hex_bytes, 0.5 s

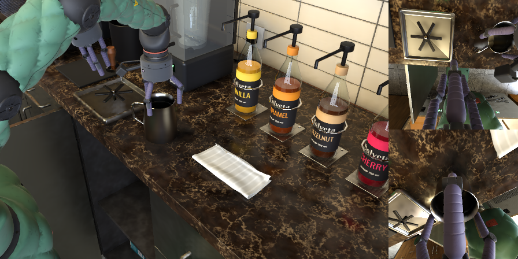R -98 580 939, 0 100 0, 62 0 -78, 100. L -259 486 987, 20 96 17, 94 -14 -32, 33. Camera 681, 0 58 82, 100 0 0

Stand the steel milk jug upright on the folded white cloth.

7FB7FF870800800800052800800800800800800AD7
